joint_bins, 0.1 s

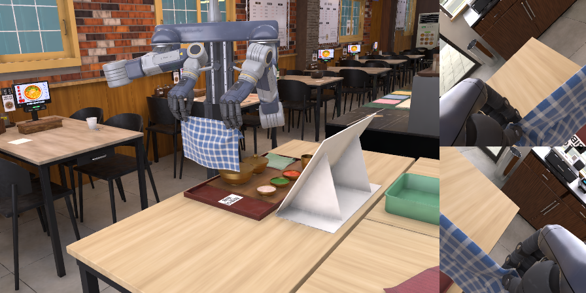R joints 19 84 -81 112 52 -116 107, 437 -70 271, 0 0 -100, 89 -45 0, 0, tips 16 43 122, 23 54 125, 4 51 124, -13 47 122, -27 49 109. L joints 6 49 -12 89 32 -104 -21, 554 102 272, 0 0 -100, -73 68 0, 0, tips 15 -46 122, 22 -56 127, 3 -52 125, -13 -47 122, -28 -49 109. Torso joints 636. Base. Camera 1720 194 547, -95 -11 -28, -10 99 -4

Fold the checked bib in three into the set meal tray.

128 128 128 128 128 128 128 0 128 128 128 128 128 128 128 128 128 128 128 128 128 128 128 128 128 128 128 128 128 128 0 128 128 128 128 128 128 128 128 128 128 128 128 128 128 128 128 128 128 128
